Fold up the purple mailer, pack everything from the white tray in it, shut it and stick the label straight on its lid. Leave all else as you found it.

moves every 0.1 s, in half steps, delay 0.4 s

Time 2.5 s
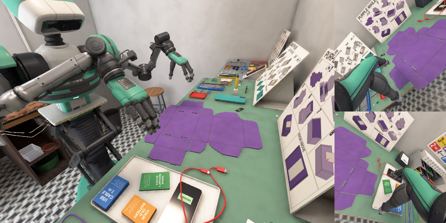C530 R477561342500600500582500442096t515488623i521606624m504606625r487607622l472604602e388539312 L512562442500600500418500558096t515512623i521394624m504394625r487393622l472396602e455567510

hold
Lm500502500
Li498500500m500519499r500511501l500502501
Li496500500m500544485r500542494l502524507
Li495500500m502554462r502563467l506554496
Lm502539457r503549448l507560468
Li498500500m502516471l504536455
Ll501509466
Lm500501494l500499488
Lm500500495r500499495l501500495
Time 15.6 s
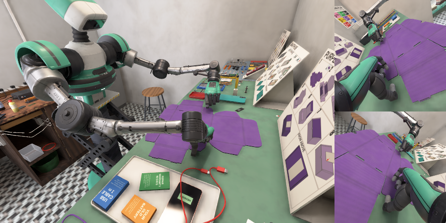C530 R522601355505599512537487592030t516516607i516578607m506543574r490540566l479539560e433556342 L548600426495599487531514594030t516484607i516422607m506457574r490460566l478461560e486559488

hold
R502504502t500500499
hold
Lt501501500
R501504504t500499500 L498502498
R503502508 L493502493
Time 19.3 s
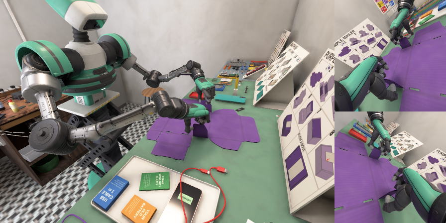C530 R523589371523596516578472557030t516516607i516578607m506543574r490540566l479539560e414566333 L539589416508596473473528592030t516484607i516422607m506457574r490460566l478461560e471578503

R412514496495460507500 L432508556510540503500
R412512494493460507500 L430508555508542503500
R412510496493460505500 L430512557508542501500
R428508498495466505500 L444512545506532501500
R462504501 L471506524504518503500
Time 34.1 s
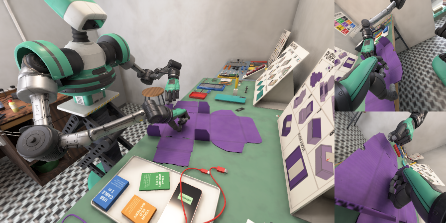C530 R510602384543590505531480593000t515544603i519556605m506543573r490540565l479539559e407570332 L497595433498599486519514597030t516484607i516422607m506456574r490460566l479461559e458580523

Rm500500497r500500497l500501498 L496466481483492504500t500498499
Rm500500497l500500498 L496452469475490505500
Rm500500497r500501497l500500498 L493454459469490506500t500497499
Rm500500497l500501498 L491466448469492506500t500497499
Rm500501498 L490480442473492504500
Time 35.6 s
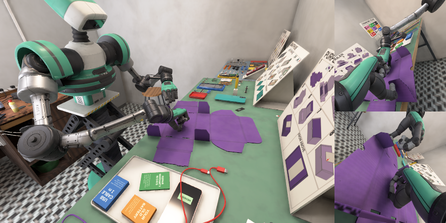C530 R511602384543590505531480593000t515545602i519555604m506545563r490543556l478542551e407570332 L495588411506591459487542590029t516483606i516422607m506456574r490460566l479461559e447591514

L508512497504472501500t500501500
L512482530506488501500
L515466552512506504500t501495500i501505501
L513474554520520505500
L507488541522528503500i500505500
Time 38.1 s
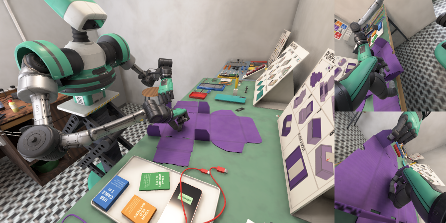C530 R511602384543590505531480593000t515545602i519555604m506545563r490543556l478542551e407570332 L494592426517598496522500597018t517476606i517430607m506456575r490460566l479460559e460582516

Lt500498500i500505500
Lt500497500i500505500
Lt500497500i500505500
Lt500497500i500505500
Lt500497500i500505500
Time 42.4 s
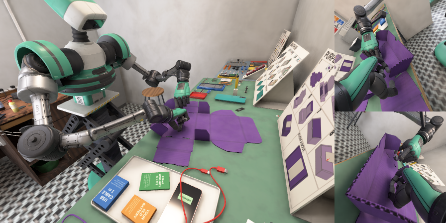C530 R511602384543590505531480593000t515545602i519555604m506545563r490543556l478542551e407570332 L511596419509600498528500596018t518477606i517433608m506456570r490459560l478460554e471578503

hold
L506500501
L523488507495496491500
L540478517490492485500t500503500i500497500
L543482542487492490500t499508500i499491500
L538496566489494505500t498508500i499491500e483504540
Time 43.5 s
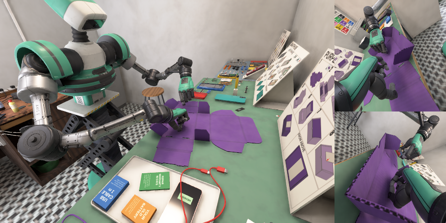C530 R511602384543590505531480593000t515545602i519555604m506545563r490543556l478542551e407570332 L519592428513599490522507597028t516482607i516423608m506457574r490459566l479461560e469578509

L507504521
hold
hold
L504502499500500502500
hold
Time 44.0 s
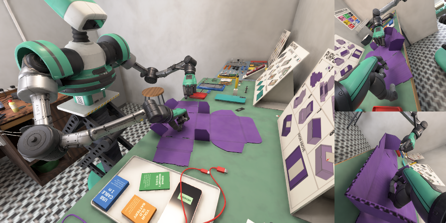C530 R511602384543590505531480593000t515545602i519555604m506545563r490543556l478542551e407570332 L522594447498599486519514597030t516484607i516422608m506457574r490459566l479461560e465577519

L504512497
L505530493
L505542493
L505538495
L503526490
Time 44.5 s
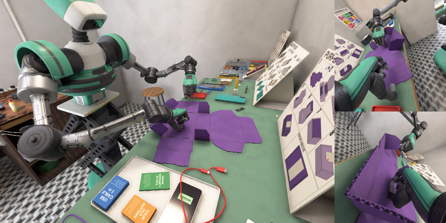C530 R511602384543590505531480593000t515545602i519555604m506545563r490543556l478542551e407570332 L522594447498599486518514597030t516484607i516422608m506457574r490459566l479461560e466576519

L499512480
L497504475
hold
L500498488
R496540501 L497486490t500497499
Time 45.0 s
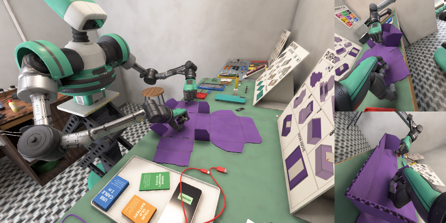C530 R511602384543590505531480593000t515545602i519555604m506545563r490543556l478542551e407570332 L522601445498599486519514597030t516484607i516422608m506457574r490459566l479461560e464578518

L496470485494502501500t500496499
L493454477488500502500
L488450468479500505500t501494498
L487450460471500506500t501493497
L490464466481502504500t501497499i500505500
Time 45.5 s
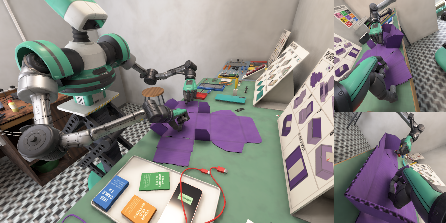C530 R511602384543590505531480593000t515545602i519555604m506545563r490543556l478542551e407570332 L522599444498599487518514597033t515487608i516422608m506457574r490459566l479461560e465578517

L496478485504502497500t502499501
L504490488520500487500i501505500
L510496471518498472500i501505500
L513500449511500465500t500498499i500502499
R494540499 L512502439507500463500t501490497i501507497m500500498r500500498l500500498
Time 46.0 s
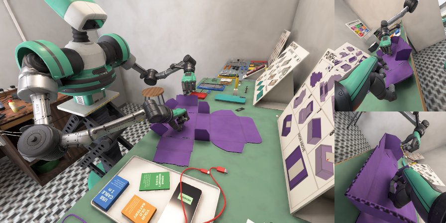C530 R510602384543590505531480593000t515545602i519555604m506545563r490543556l478542551e407570332 L520587438496596473518528594029t514484607i516425608m506457574r490459566l479461560e465579515

L516502438505500460500t500497498i500502500m500499500r500501500l500501500
L520506438505500460500t501495499m500500501r500500501l500500501
L536512440505498462500r500500501
L560520441505496464500
L562520456504496472500i500502500
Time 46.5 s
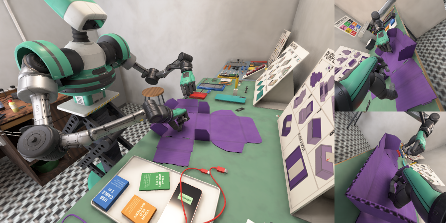C530 R510602384543590505531480593000t515545602i519555604m506545563r490543556l478542551e407570332 L522586429521597485522510597020t516479606i517433606m506457573r490460565l479461559e468577513

L539512477500498484500t500492498i501508497m500500498r500500498l500500498
Lt500498500i500499500m500499500r499500500l501500500
Lr500500501
L504502499m500500501r500500501l500500501
L508504497
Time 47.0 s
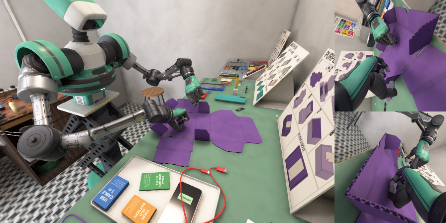C530 R510602384543590505531480593000t515545602i519555604m506545563r490543556l478542551e407570332 L534589416548587490522500598017t517476606i517433607m506457574r490460566l478461560e471577505

L521508493
L536514491
L544518488
L542516489
L527510492
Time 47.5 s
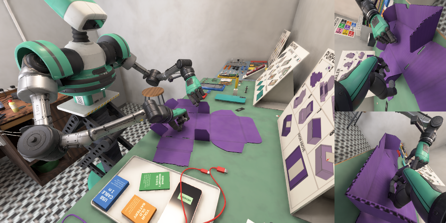C530 R510602384543590505531480593000t515545602i519555604m506545563r490543556l478542551e407570332 L535589416549586489522500598016t517474606i517431607m506456574r490460566l478461560e471577504

hold
hold
Lt500498500i500502500
Lt501495500i501505500
hold
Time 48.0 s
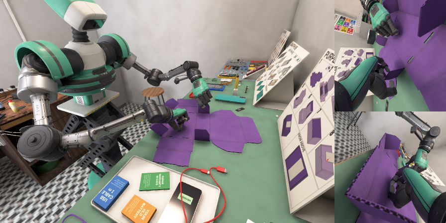C530 R510602384543590505531480593000t515545602i519555604m506545563r490543556l478542551e407570332 L543591414549586489522500598016t517474606i517431607m506457574r490460566l478461560e474575500

Li500505500
Li500504500
Lt500499500i500504500
Lt500498500i501505500
Lt500497500i501505500
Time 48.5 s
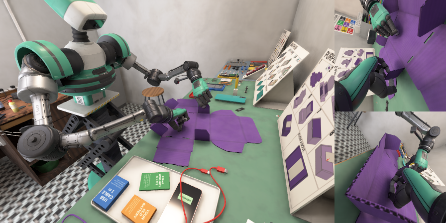C530 R510602384543590505531480593000t515545602i519555604m506545563r490543556l478542551e407570332 L543591414549586489522500598009t518470606i518436607m506457574r490460566l478461560e474575500

Lt500496500i501505500
Lt500496500i500505500
Lt500497500i500505500
Lt500497500
Lt500499500i500501500
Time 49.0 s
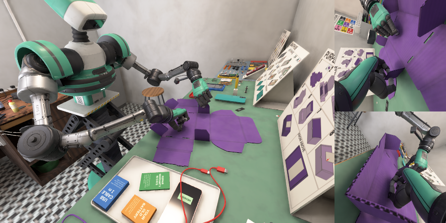C530 R510602384543590505531480593000t515545602i519555604m506545563r490543556l478542551e407570332 L543591414549586489522500598002t518467606i519443608m506457574r490460566l478461560e474575500

Lt500495496i501506496m500500499r500500499l501500499
L504504499t502487492i503513491m500500497r500500497l501500497
Lt502482488i504518486
Lt502483489i504517487m500500497r500500497l501500497
Lt502482489i504519487m500500497r500500497
Lm500500497r500500497l500500498
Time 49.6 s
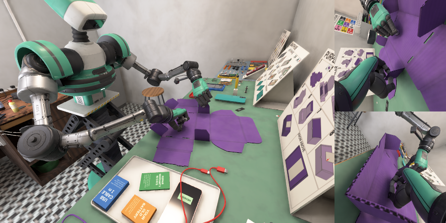C530 R510602384543590505531480593000t515545602i519555604m506545563r490543556l478542551e407570332 L543591414549586489522500598000t518463606i519447608m507457574r490460566l479461560e474575500

Li504519486m500500497r500500497l500500498
L502502502m500500497r500500497l500500498
L483496504502498500500
L463490505502494500500m500500497r500499498l500499498
L445492503502488500500
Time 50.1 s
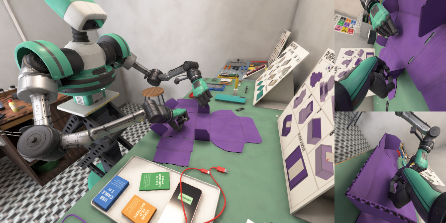C530 R510602384543590505531480593000t515545602i519555604m506545563r490543556l478542551e407570332 L543591414549586488522501598000t518462606i519448608m507456569r490460561l479461556e474576500

L440500498502482500500
L440512494502476500500m500499498r500499499l500499499
L444526493502472498500e461534505
L450538493502472498500
L461546493502476500500t505483489i504519485r499499499l500499499
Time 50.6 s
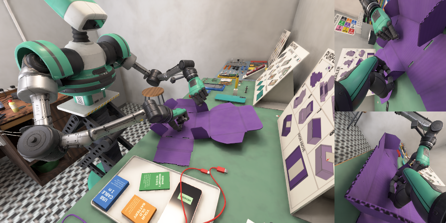C530 R510602384543590505531480593000t515545602i519555604m506545563r490543556l478542551e407570332 L537589414550586490518500598000t517462606i519448608m507456564r490459558l479460552e472577503

L478546495502486500500
L494542499
L504534501
hold
hold
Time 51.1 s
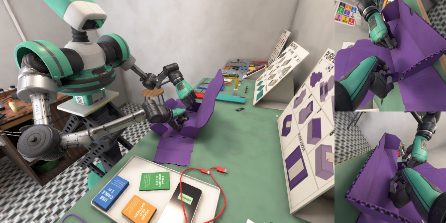C530 R510602384543590505531480593000t515545602i519555604m506545563r490543556l478542551e407570332 L524592414553585501497501600000t516461605i519448609m507455562r490458557l478459551e464584504

hold
L513514506501506504500
L513510510501514504500
L515504512501520504500
R496534499 L513502510501520504500
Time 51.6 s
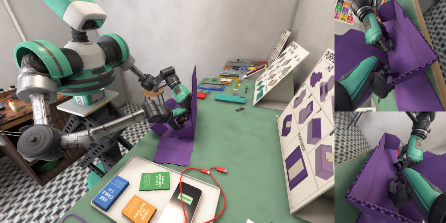C530 R510602384543590505531480593000t515545602i519555604m506545563r490543556l478542551e407570332 L522595413554584502495501600000t517462605i519448608m507455561r490458556l478458551e462585504

R492498497497500508500 L511502506
R485454494495498509500
R476416485491498509500t505513492i503485492 L508508501502502502500
R467398477485498510500t505515490i503485490
R502504502500500500500i503485490 L500500500500500500500t504483490i504518484r500499500
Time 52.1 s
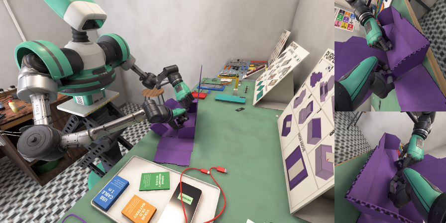C530 R510602384543590505531480593000t515545602i519555604m506545563r490543556l478542551e407570332 L522594415552585496507500600000t517462605i519448608m507455562r490458556l478458551e463583507

Rt505516490i503485490
hold
Rt505516489i503484489
Rt505517489
R498500498
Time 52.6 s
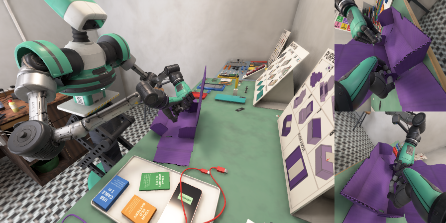C530 R507593383538592502530486594000t516544604i520553606m506545563r490543556l478542551e408564328 L523593415552585495508500600000t517462605i519448608m507455562r490457556l478458551e464582508

R479458477489500507500t505517488 L500508500
R449400447472500514500i503483488 L500514500
R429390424464502515500 L502516502502500500500
R428432418466504514500 L502514502
R432474416468506512500i503483488
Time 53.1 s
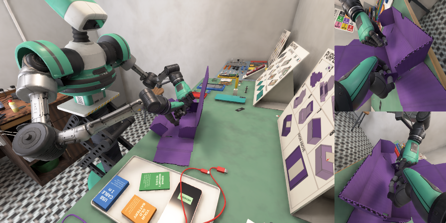C530 R507594383538592502531485594000t515545605i519554607m506545563r490543556l478542551e407567330 L523593415552585495508501600000t517462605i519448608m507455562r490457556l478458551e464583508

R437488413470506512500
R454492435479506509500
R478496469
hold
R502502498498500502500
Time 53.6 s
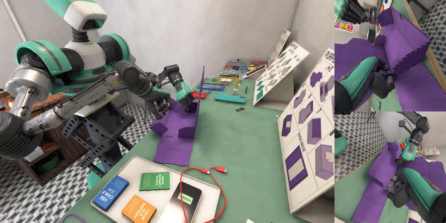C530 R490576363529592475534515593000t516545605i519553607m506545563r490543556l478542551e401553320 L522594415552585496508500600000t517462605i519448608m507455562r490457556l478458551e464583508

hold
hold
hold
hold
R502502500
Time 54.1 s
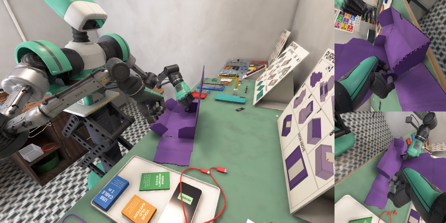C530 R485575357525591468535522591000t516545605i519553607m506545563r490543556l478542551e395550317 L522594415552585496508500600000t517462605i519448608m507455562r490457556l478458551e464583508

Lt504483491
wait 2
Rt504512492i502486492
Rt515520492i500500504m500497509r500499502
Rt530531489i497538514m499505539r500495521l501497508
Rt537540482i501571503m497547561r497516554l499501533
Rt527538477i506574486m499604532r492570557l490535551
Rt512531477i507546480m502600497r493602519l482582525
Rt502521482i506520484m499557476l483577498
Rt501510489i503503497m499511491l491535488
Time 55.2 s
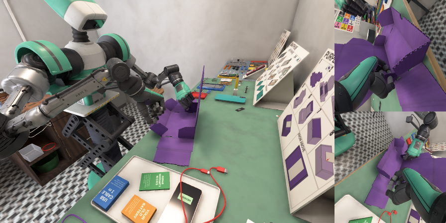C530 R485575357525591468535522591000t531557605i518564616m505541578r490539562l479540553e396550317 L522594415552585496508500600000t517462605i519448608m507455562r490457556l478458551e464583508

Rt501502497i500488507m499493505r500509492l499507494
Rt504497502i498466513m500472514r501491505l500497502
Rt501496505i498453505m500454509r502464513l503480508
Rt502495505i498461497m500452499r503451505l505463506
Rt503495504i499476492m500466491r503457497l505462497
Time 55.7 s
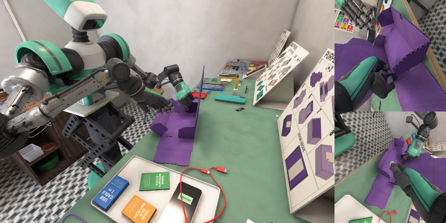C530 R485575357525591468535522591027t558603574i526640601m505650606r483639604l461618590e396550317 L522594415552585496508500600000t517462605i519448608m507455562r490457556l478458551e464583508

Rr501477494l503476493
hold
Rm500498500r500495497l501495498 Lt505483492i505519484
R500506500
R500520500
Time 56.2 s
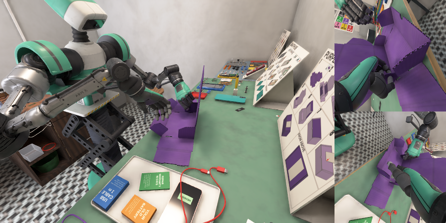C530 R485575357525591468535522591000t562597579i523584607m505590614r486590610l466580597e396550317 L522594415552585496508500600000t517462605i519448608m507455562r490457556l478458551e464583508

R500532500
R506538501501500504500
R516532498503500506500
R533524494504500513500
R546516490506500519500
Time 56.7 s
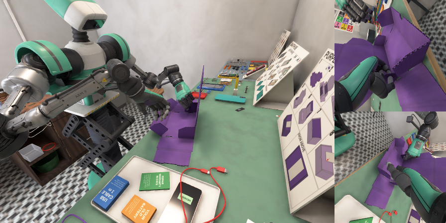C530 R485577357525591468535522591000t564595580i523580605m505584611r487578605l468569591e395550317 L522594415552585496508500600000t518463606i519449608m507455562r490457556l478458551e464583508

R550522490506500527500
R547528492506500531500i501502501
R541532493508498533500
R531532494506498531500i501503501
R517524496i501503502
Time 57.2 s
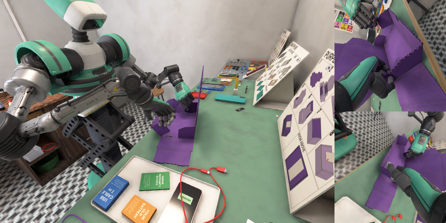C530 R490583356518594471533522592000t564595580i523579604m505584611r487578605l468568591e401553320 L522594415552585496508500600000t518463606i519449608m507455562r490457556l478458551e464583508

R504516499497500508500i501503502
hold
Rr500501501
hold
R500518500i501503502r499501501
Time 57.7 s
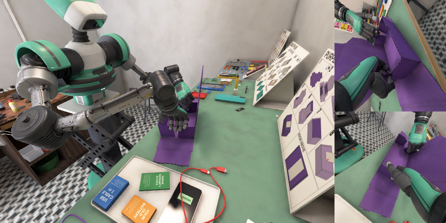C530 R498587355496598478527522594000t564595580i523580604m505584611r487577605l468568591e418554328 L522594415552585496508500600000t518463606i519449608m507455562r490457556l478458551e464583508

R500522500r499501501
R500526502i502503502
R500528502r499502501
R500530500
R498532500i502503503r498503502
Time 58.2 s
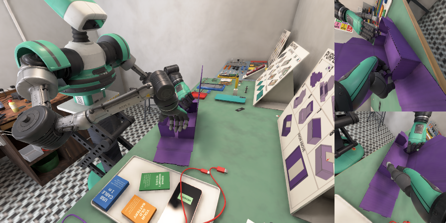C530 R498587355496598478528522593000t564595580i523580604m505584611r487577605l468568591e417554328 L522594415552585496508500600000t518463606i519449608m507455562r490457556l478458551e464583508

R498532500i503503503
R498532500r497504502
R498532500493500509500
hold
Ri504503503r496503502
